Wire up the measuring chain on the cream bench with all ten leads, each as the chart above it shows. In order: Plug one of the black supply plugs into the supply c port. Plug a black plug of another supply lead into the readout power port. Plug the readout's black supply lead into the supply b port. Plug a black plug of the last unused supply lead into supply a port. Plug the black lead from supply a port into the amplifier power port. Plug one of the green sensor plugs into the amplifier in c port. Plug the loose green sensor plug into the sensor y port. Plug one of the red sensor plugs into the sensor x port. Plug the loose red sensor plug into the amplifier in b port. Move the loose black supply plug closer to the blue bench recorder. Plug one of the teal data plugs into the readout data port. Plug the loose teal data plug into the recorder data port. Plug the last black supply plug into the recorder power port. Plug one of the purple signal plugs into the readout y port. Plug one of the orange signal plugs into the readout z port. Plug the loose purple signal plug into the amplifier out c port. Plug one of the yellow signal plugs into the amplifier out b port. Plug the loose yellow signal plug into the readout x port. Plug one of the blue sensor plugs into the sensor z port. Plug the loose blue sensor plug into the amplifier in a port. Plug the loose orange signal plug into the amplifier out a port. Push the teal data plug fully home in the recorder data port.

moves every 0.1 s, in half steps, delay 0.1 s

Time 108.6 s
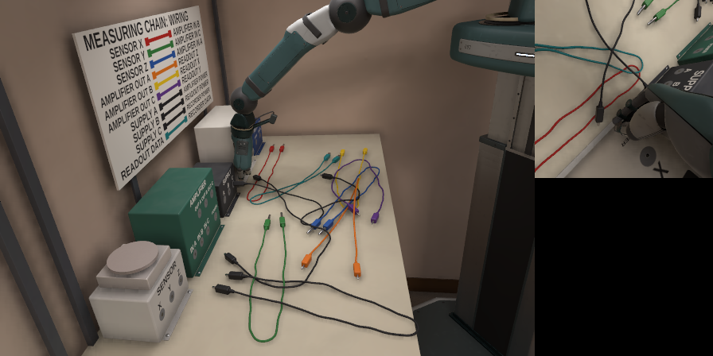C526 R470629532489575565483563424000t515544623i524551625m506553624e544519497

R514498500
R520498500t501503500i499497500
hold
Ri499497499
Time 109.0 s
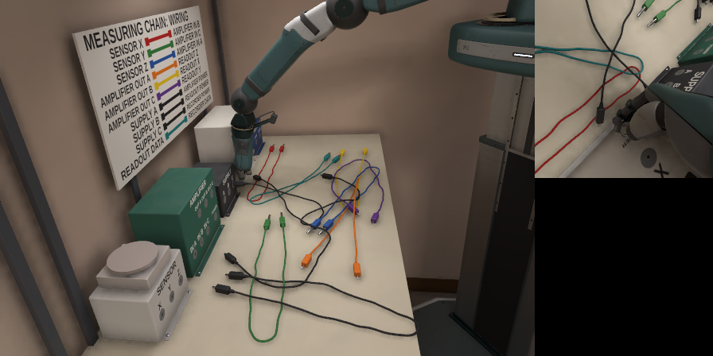C526 R472629532492576565484563424000t515544624i524551626m506553625e544517497

hold
Ri500499500
R508498499t501501499i501502500m500501500
R520494496t500493500i502509502m500507501
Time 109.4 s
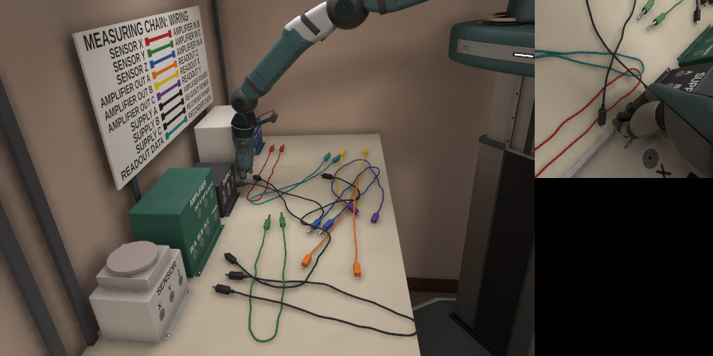C526 R473629532493576564484563424000t514543624i524550626m506553625e544516497

R530488495500502500500t500485500i501516501m500512501
R538480494500506500500i502514500
R543462491498510502500i499509498m500506500
R543438491498518502500t501494500i499507499m500505500
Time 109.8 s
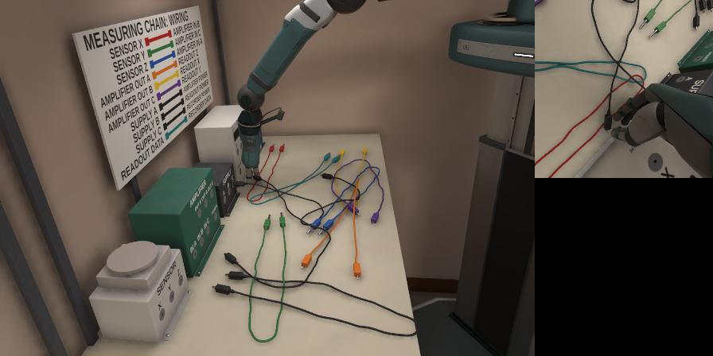C526 R480626531494576564482562424018t514530624i525562626m506564626e543502498

R542414493496526504500
R538396494497532506500
R534388496495536507500t500499500
R532388496495536507500
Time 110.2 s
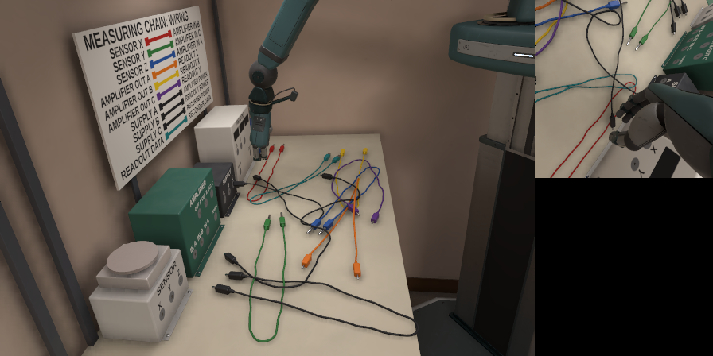C526 R489606529503578563464560428027t515526624i524568626m506568626e548476498

R530402497494532505500
R524422499496526504500
R514450500496516502500
R504480502
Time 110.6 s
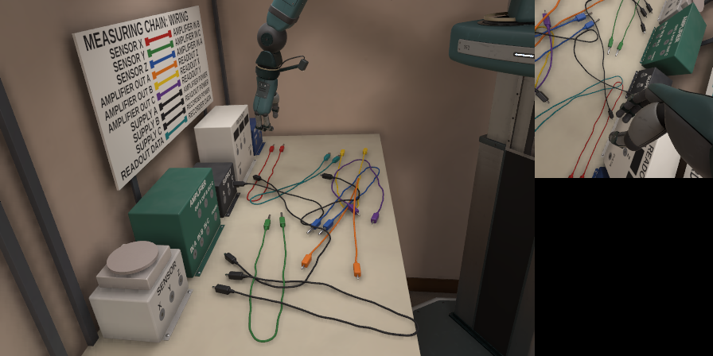C526 R495587528512580559446555436027t515526624i524568626m506568626e555461496

R500496502
hold
Rt500499500i500501500m500501500
R500510500501506506500
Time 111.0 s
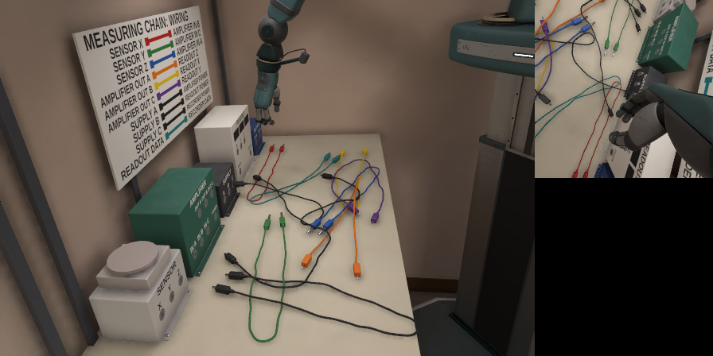C526 R495586528514580558446555437028t515526624i524568626m506568626e555461496

R500528502502516516500
R502548504503526526500
R503562506502534536500
R495572507501538542500
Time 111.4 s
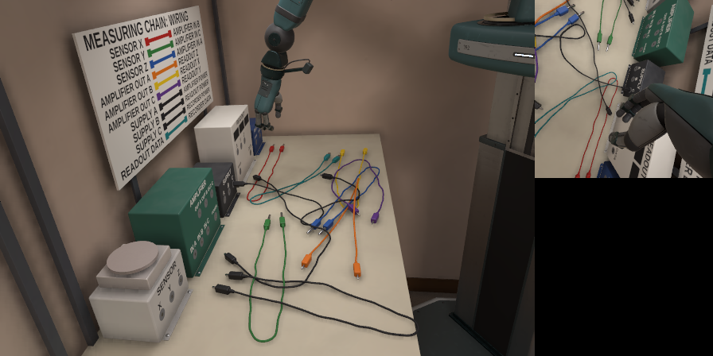C526 R495593529511581557430547447029t515525624i524569626m506569626e553464498

R483578510499538546500
R465580512495536549500
R449580514494534551500
R445580514493528547500
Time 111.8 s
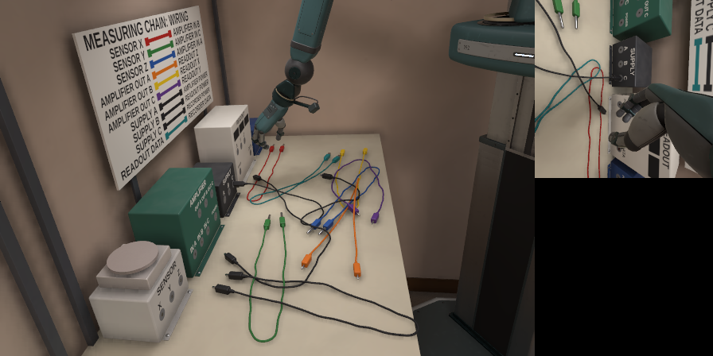C526 R490610531498584554406517470029t515525624i524569626m506569626e548481502

R449578512493522541500
R463570508493516531500
R478556502496508521500
R488534499
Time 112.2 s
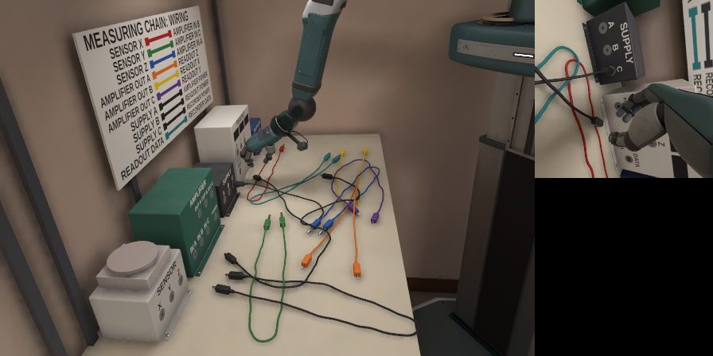C526 R480626534484585550402491485029t515525624i524569626m506569626e545502503

R494514499500500504500
R498502498
hold
hold
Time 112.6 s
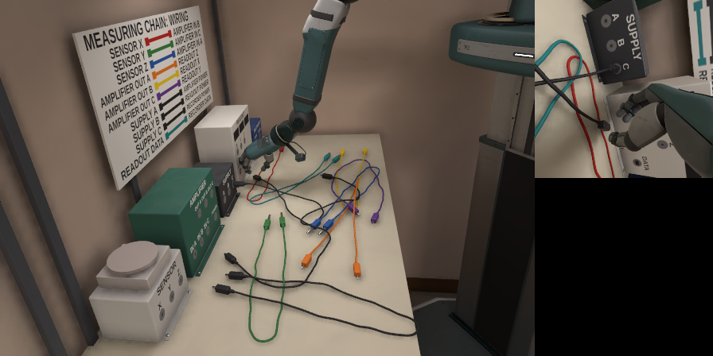C526 R479629534482584550402488485029t515525624i524569626m506569626e545504503

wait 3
R498500500
hold
hold
R500502500t500501500i500499500m500499500
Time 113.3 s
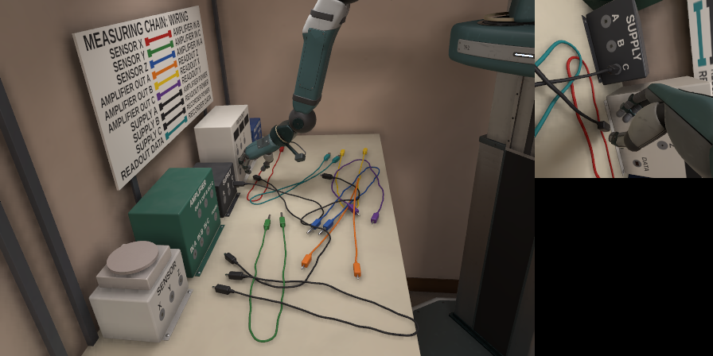C526 R479629534482584550402488485029t515525624i524569626m506569626e545504503

R500510498506496501500
R502518498510492503500
R500524498515490504500
R500530498519488504500
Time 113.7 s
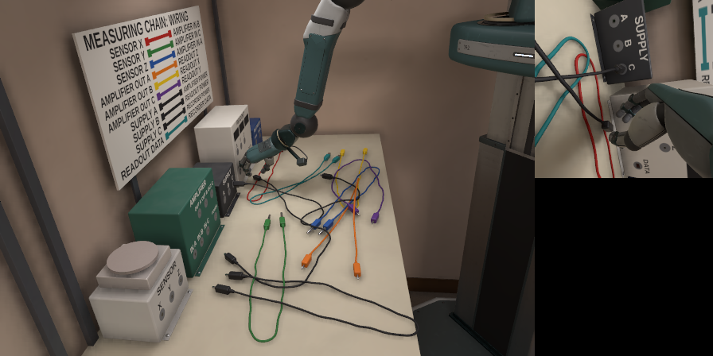C526 R478633534478580555403488480028t515526624i524568626m506568626e545509502

R500528498519490504500
R500522498515492504500i500499500m500499500
R500512500t500507499i499496499m500496499
Rt500504500i500496500m500496500
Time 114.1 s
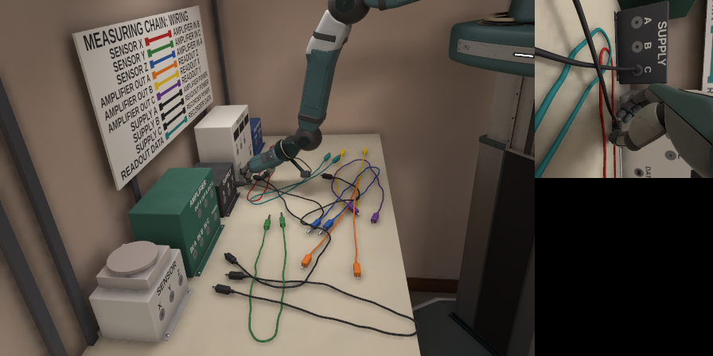C526 R478637534473574562405488472025t515527624i523567625m506567625e545516501

R500504502t501510498i500494499m500495499
R500504504t502519494i499489497m499490496
Rt503528488i498483494m499486493
Rt503528487i498483494m499484493
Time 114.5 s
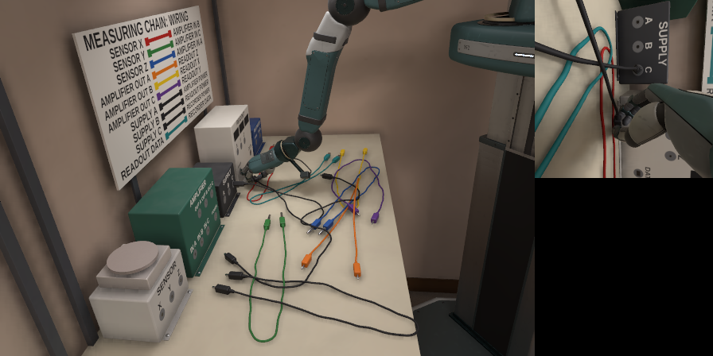C526 R478637534472574562405487473008t517539622i523561624m506561624e545516502

Rt502525488
Rt502525488i498482494m500484493
Rt502526487i497481493m500483492
R502504502
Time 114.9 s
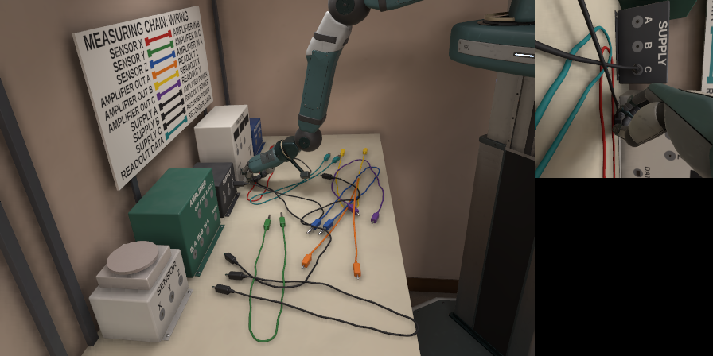C526 R478637534472573562405487473006t517539622i524561625m507560625e545516502

hold
hold
R504484502
R506462497
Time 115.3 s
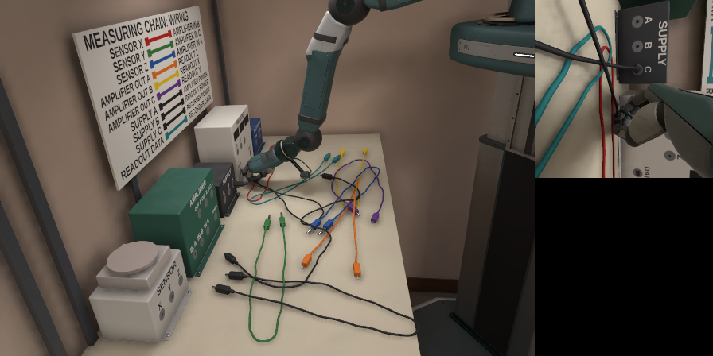C526 R478636534473574562405488473006t517539622i522561625m508560625e545514502

R511436489500498502500
R522420477502496502500t501521491i499485494m498487493
R534406464502496504500t500518493i499486495m498488494
R543402453503494506500t501522490i498485494m498486493
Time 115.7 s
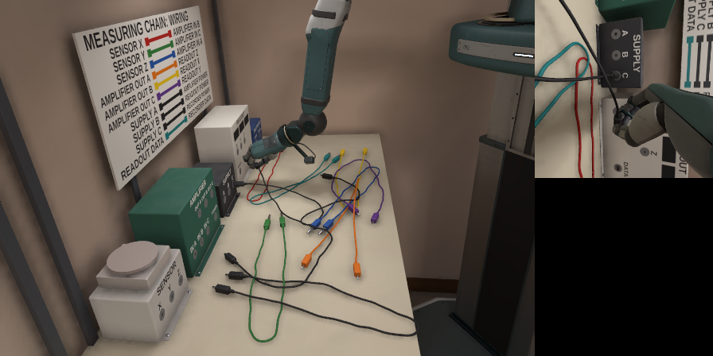C526 R483619529470572562406486470007t517538622i524561625m507560625e544496500

R550402444505492508500t502526487i497483493m498484491
R555410437505490509500t502528486
R558428425505488509500t502529486i497480492m498482491
R559452415505486511500m499482491
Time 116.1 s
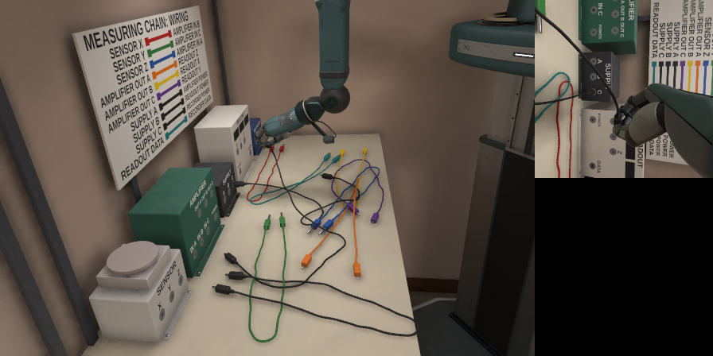C526 R494600514461568562409481463006t515539622i524561625m504559624e546478494

R560482407508482513500
R561508401508480513500t507526487i495476490m502494498
R558536405506480513500t506525488m500493497
R557556415506480513500t505524488m500495498
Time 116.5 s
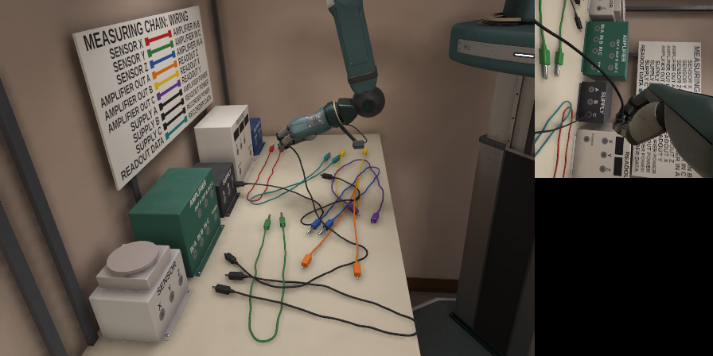C526 R506600494446561558418475449000t516542622i515564626m505546619e541485483

R552572428503482512500t503524489
R546580443503486510500t502522490i505474490m501499500
R537572474503494508500t500518493i505477492m501500501
R529560505501502506500t500518492i502478492m501500500
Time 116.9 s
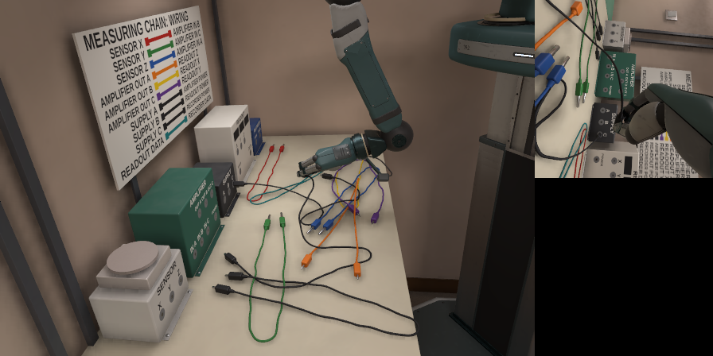C526 R516615483436554554425470441000t515541622i524562627m506546620e538509476

R517544540500512504500t500514494i498483494m500501500
R509532565500518500500t499507498i498487496m500505502
R504526576500520500500t499501500i498489497m500506503
R504526576500520500500t500502499
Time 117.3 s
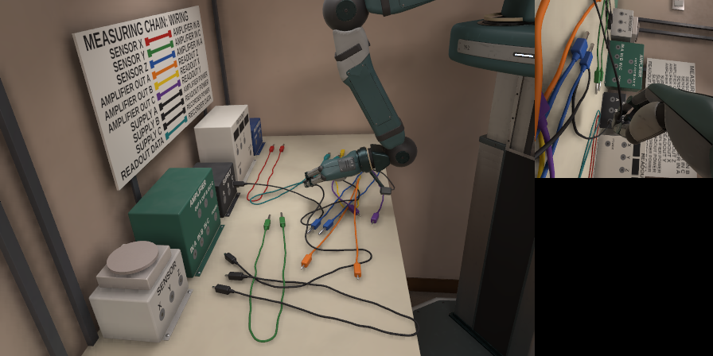C526 R519624495442553561419469450001t514539623i525561626m506549621e541519486

R504528570500518500500t501508498i497487496m500501501
R503530564500516498500t502510497i497490497m500498500
R502528556500514498500t504512497m500496499
R501526546500512500500t504510497m500497499
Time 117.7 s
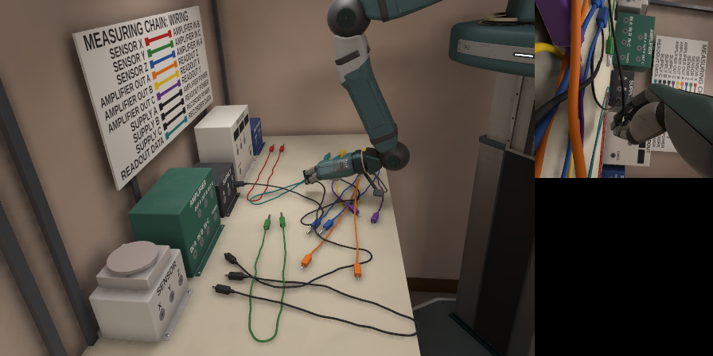C526 R519629508449553568414469460002t513538624i524559626m506551623e544522494

R502522532500508500500t504508498i498491497m500499499
R502514520500504500500t503504499i499493498m500503501
R501508510t503503499i499494498
Rt503503499m500504502
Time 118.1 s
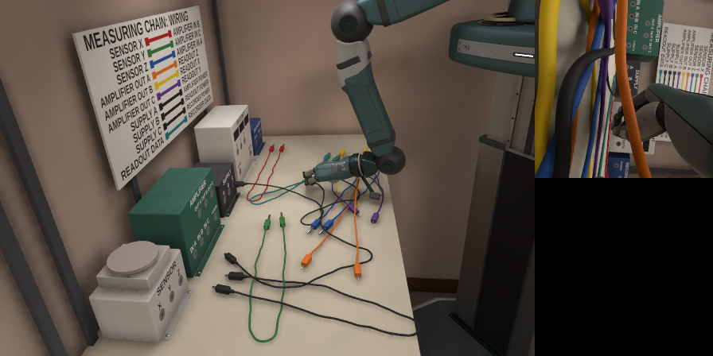C526 R520634514453553570412469464004t514537624i525559626m506552623e546526499

R500500500500500500500
hold
Rt502504499i499496499
R500498500498500500500t500501500i500499500
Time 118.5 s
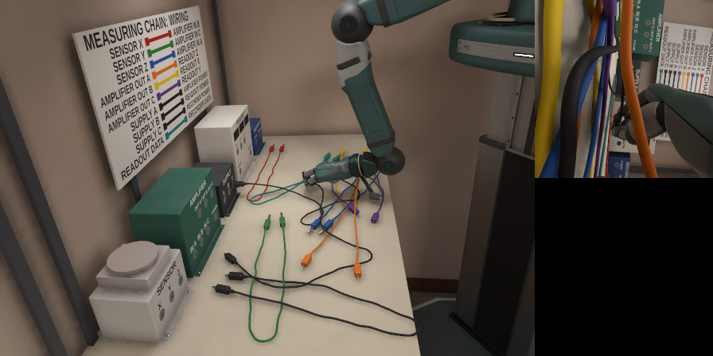C526 R520634514453553570412469464006t515536624i525559626m506555625e547526499

R500496500t500499500i500501500m500501500
R500484500t500497500i500503500m500503500
R500470500498500498500t500495500i500505500m500506500
R500458502491502495500t500487500i499512499m500514501
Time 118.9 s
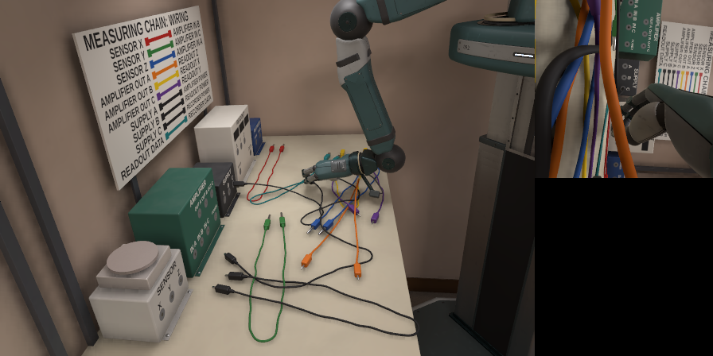C526 R520630514454555570411469465012t515533625i525562626m506558624e546522499

R498454502481506492500t500490500i499509499
R496456504470510485500i499505499
R496460504462514480500
R496462504455518477500
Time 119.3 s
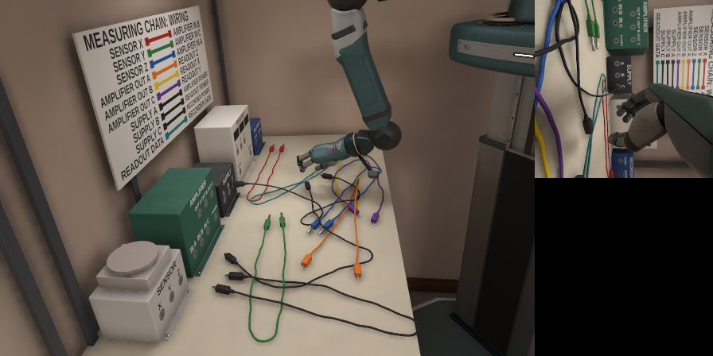C526 R520621514465572559406472478032t515523625i524571625m506570626e544503501

R494466505453522475500
R495468507455524475500m500501500
R497472506459524476500
R496476504468522479500
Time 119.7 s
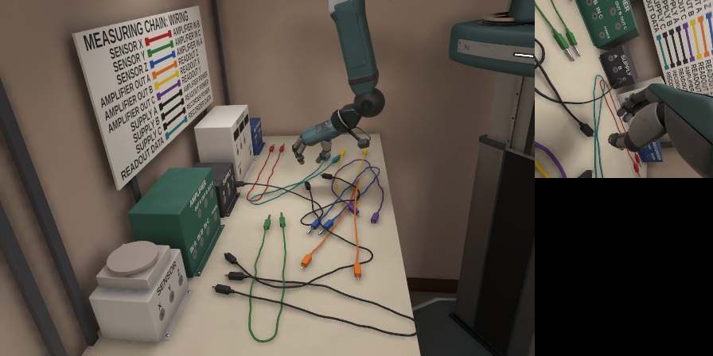C526 R520615514488593536401487502033t515523625i524571625m506570626e548481502

R496482502476516485500
R498490502487510491500
hold
hold
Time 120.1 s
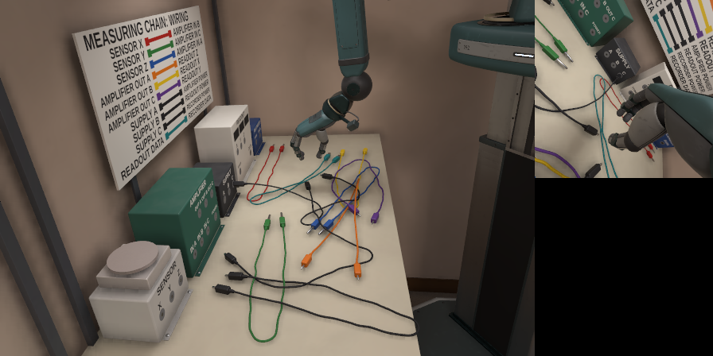C526 R520613514498597525401495511033t515523625i524571625m506571626e550475501

hold
R500518500500500498500t501505499i500499500m500498499
R500536502498502496500t502517496i499493498m500492497
R500552504495504494500t501506499i500498500m500497499
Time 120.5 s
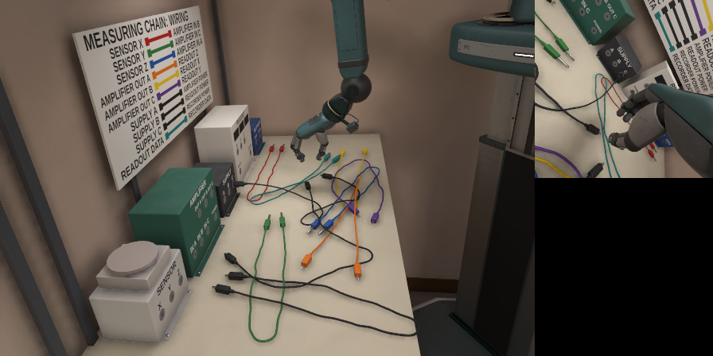C526 R520617514499597524401496512024t515529623i523568625m506568624e549478502

R500560504495504494500t501515496i499492499m500492498
R500554504496504496500t500499501i500501501m500500501
R500542502496504496500t501509498i500495499m500495499
R500524502t499489503i501503501m500504502
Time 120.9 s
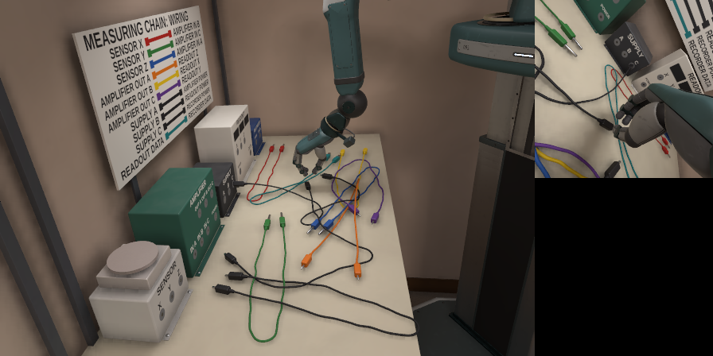C526 R520629515503598521401500515011t516537622i523564625m506563624e547488504

hold
hold
hold
R492508499t500498500i500501500m500502500
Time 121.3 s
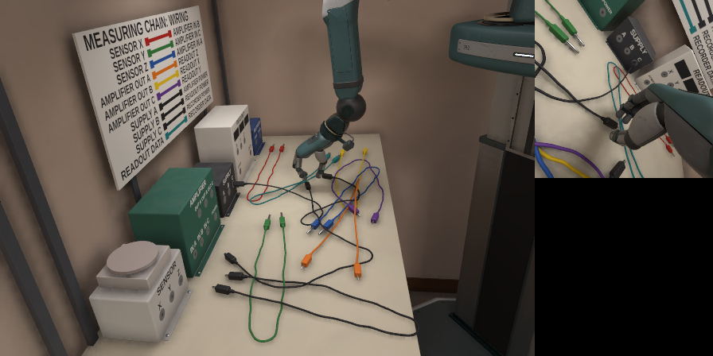C526 R520629515504598521401500515024t515527624i524567625m506566625e547489504

R484518502
R482526502t500499500
R486530502500500502500
R492526501
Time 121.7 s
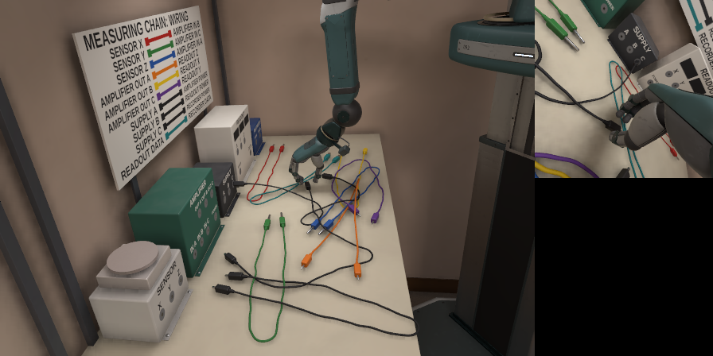C526 R517635516503598520401500515026t515526624i524567625m506568625e546494504

R498522500
R502512498
hold
R502504500t500505500i500496500m500495500
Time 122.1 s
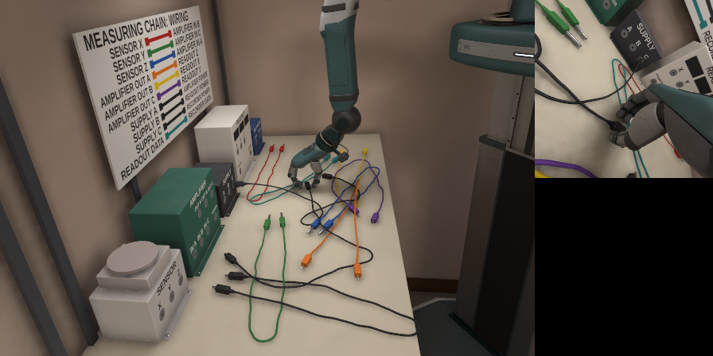C526 R516637516502598521401499515026t515526624i523567625m506568625e546497504

hold
Rt500505500i500496500m500495500
Rt500504500i500495500m500495500
Rt500504500i500495500m500495500
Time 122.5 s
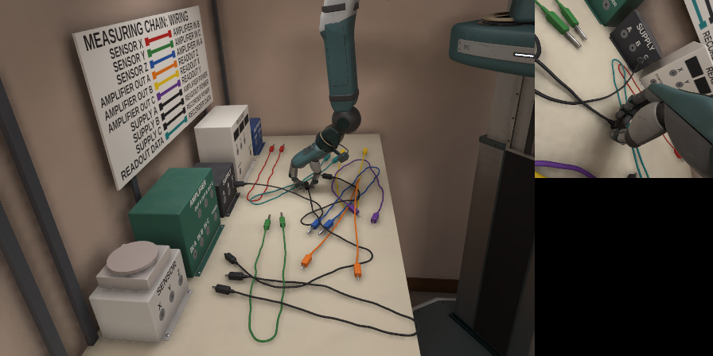C526 R516637516502598521401499515016t515532624i523564626m506562625e545497504

Rt500505500i500494500m500495500
Rt500499500i500494500m500500499
Ri500494499m500501499
Ri500493499
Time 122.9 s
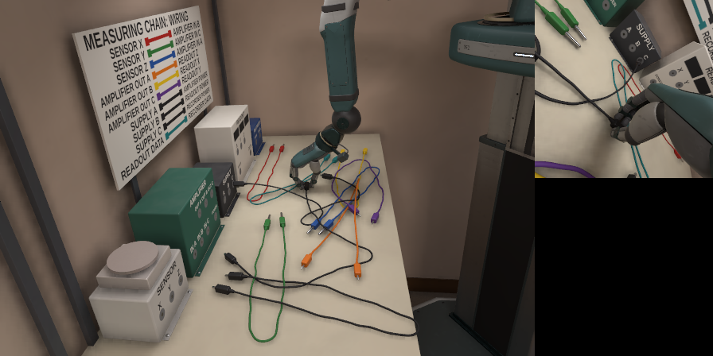C526 R516637516502598521401499515013t515532625i524559626m506561625e545497503

hold
Rt501517495i499494498m500494498
Rt503531488i497489495m499488495
Rt505539481i496483492m499483492
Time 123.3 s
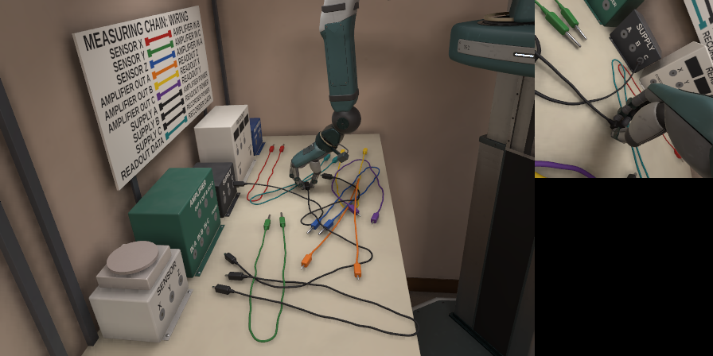C526 R516637515502598520401499515009t515534624i524557626m506560625e545497503

Rt506536481i496482491m499483491
Rt506535482i497480491
hold
Rt505535482
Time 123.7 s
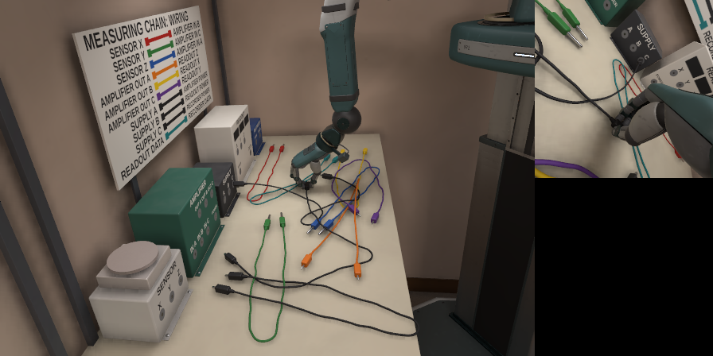C526 R516637515502598520401499515007t515536624i521558626m505558624e545497504

hold
hold
R500500500500500500500
hold
hold
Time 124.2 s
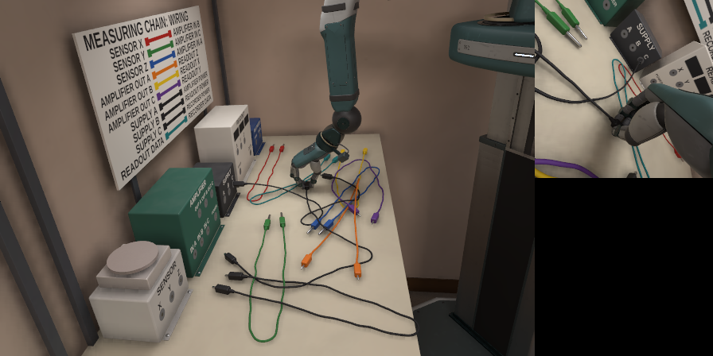C526 R516637515502598521401499515007t516536624i522558626m505558624e546497504

hold
R500500500t503535482
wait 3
Rt502525489i499485494m501489495
Rt500508498i500495499m500497499
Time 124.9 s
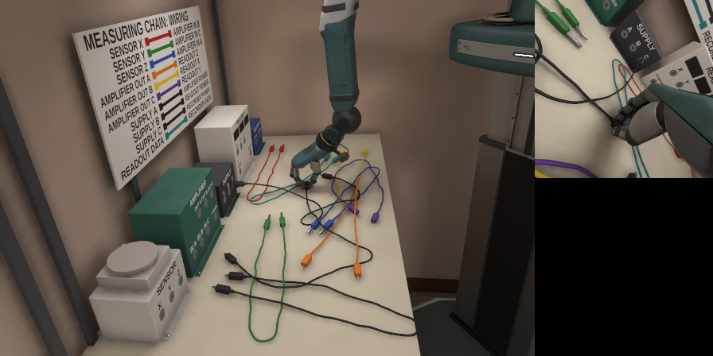C526 R516637515502598520401499515008t515536624i522558626m505558624e545497503

Rt500499500i499501500m499501500
Rt500497500i499504500m499503500
Rt500495500i500507500m500505500
Rt500492500i500510500m501510500
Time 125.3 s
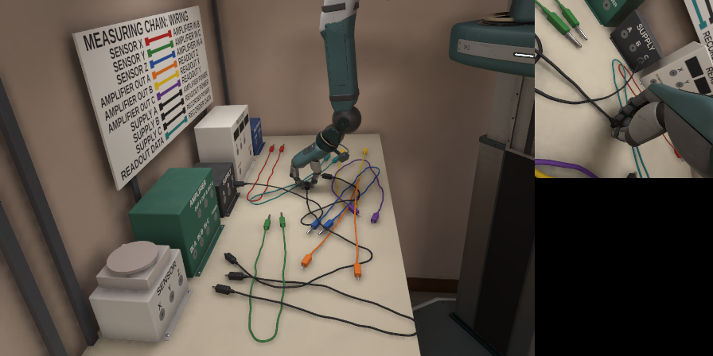C526 R516637515502598520401499515014t515532624i522560626m504561625e545497503

Ri501509499m501506500
Rt500497500i502507499m501502500
Ri502501500
R500502504i501498500
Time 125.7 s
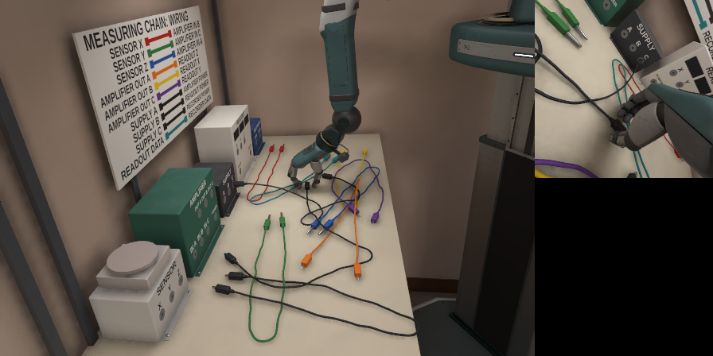C526 R516637515502598520401499515028t515526624i524570625m506568625e546497504

R501504506500500498500t500506500i500496500m501496500
Rt500505500i500496500
Rt500505500i500496500m500496500
Rt500504500i500496500m500496500
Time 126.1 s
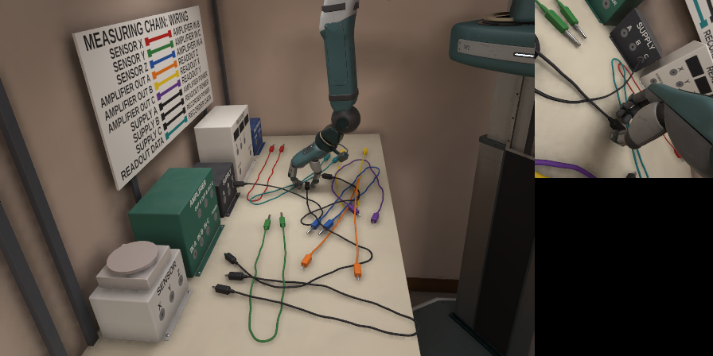C526 R516637516503598521401499515021t515530624i524568625m507564625e546497504

Rt500504500i500495500m500496500
Rt500504500i500495500m500496500
Rt500502500i500495500m500498500
Rt500499500i500495500m500501500
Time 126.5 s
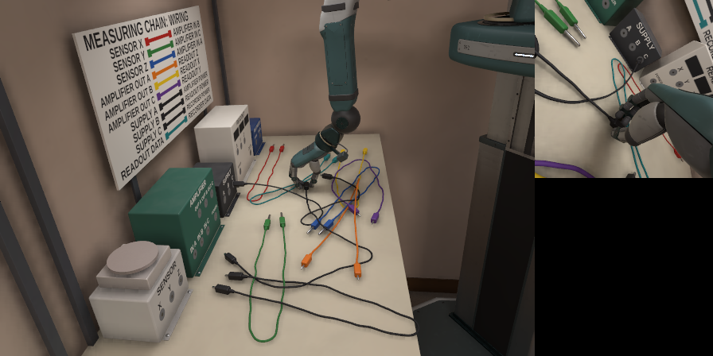C526 R516637516502598521401499515013t515534625i524563625m506561625e546497504

Ri500495500
Ri500494500
Ri499494500
R504506500
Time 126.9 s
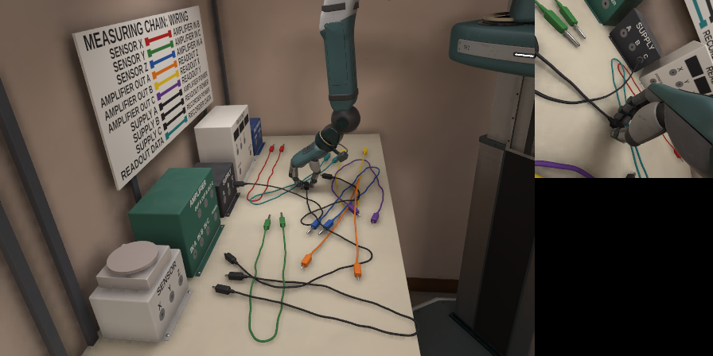C526 R516637516502598521401499515013t515532625i524559626m507562625e546497504

Rt502517495i498492497m499493497
Rt504530487i497486493m499487494
Rt505538481i496482491m499483492
Rt505535482i496481491
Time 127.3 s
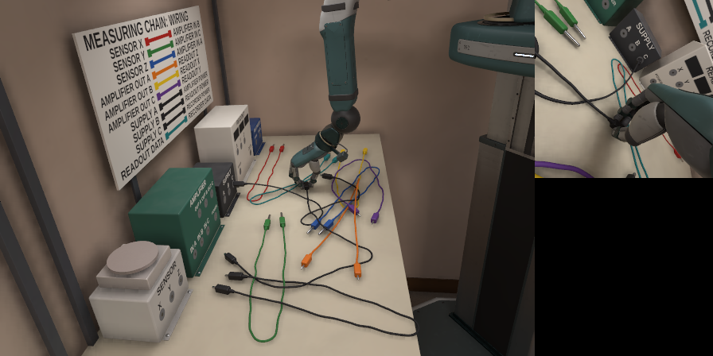C526 R516637516502598520401499515008t515536624i524558626m506560624e546497504

Ri497480491
hold
hold
hold
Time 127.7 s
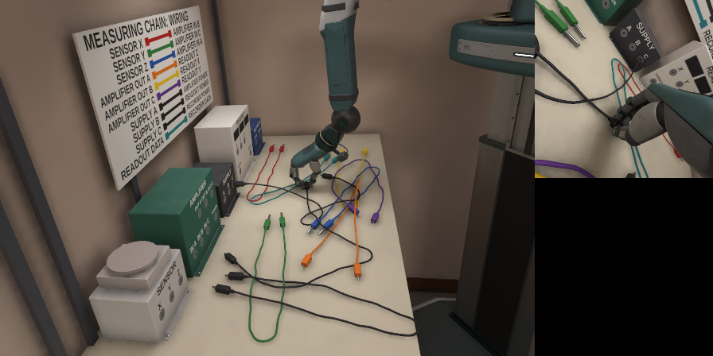C526 R516637516502598520401499515007t515536624i527556625m507560625e546497504

R502486500t506535482i493483493
R500466502502496498500
R490452503505488493500t506533484i493485493m498485492
R483446506511480487500t505526489i494487494m499488494
